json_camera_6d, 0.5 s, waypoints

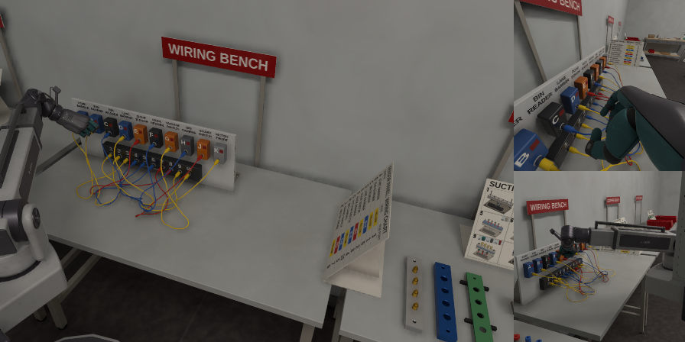R -660 -166 1545, 14 36 92, 94 23 -23, 10, tips 17 27 104, 17 68 105, 7 36 87, -8 31 78, -18 32 70. Base. Camera 1047, 6 -81 -58
{"arm": {"position": [-0.660, -0.166, 1.545], "rotation": [0.296, -0.905, 0.306, 0.945, 0.231, -0.233], "gripper": 0.010, "thumb": [0.017, 0.027, 0.104], "index": [0.017, 0.068, 0.105], "middle": [0.007, 0.036, 0.087], "ring": [-0.008, 0.031, 0.078], "little": [-0.018, 0.032, 0.070]}, "base": [0.000, 0.000, 0.000]}

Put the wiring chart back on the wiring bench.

{"arm": {"position": [-0.660, -0.165, 1.545], "rotation": [0.295, -0.905, 0.308, 0.946, 0.230, -0.230], "gripper": 0.053, "thumb": [0.018, 0.003, 0.122], "index": [0.017, 0.095, 0.120], "middle": [0.003, 0.075, 0.121], "ring": [-0.011, 0.054, 0.114], "little": [-0.022, 0.045, 0.094]}, "base": [0.000, 0.000, 0.000]}
